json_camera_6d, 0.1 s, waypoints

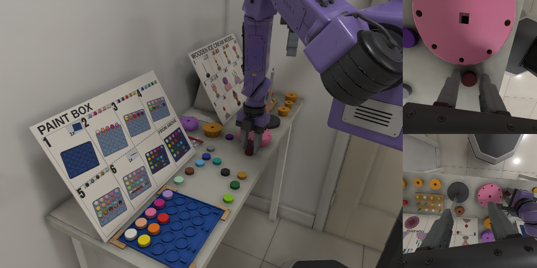R 292 -274 962, 0 87 50, -23 49 -84, 60. L 162 40 981, 0 86 50, 83 28 -48, 35. Base. Camera 1335, 0 -87 -50
{"right": {"position": [0.292, -0.274, 0.962], "rotation": [0.973, 0.116, -0.201, -0.232, 0.486, -0.842], "gripper": 0.060}, "left": {"position": [0.162, 0.040, 0.981], "rotation": [0.555, -0.419, 0.719, 0.832, 0.276, -0.481], "gripper": 0.035}, "base": [0.000, 0.000, 0.000]}

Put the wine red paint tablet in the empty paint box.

{"right": {"position": [0.292, -0.274, 0.962], "rotation": [0.969, 0.117, -0.217, -0.246, 0.487, -0.838], "gripper": 0.060}, "left": {"position": [0.163, 0.048, 0.986], "rotation": [0.566, -0.418, 0.710, 0.824, 0.283, -0.490], "gripper": 0.035}, "base": [0.001, 0.000, 0.000]}
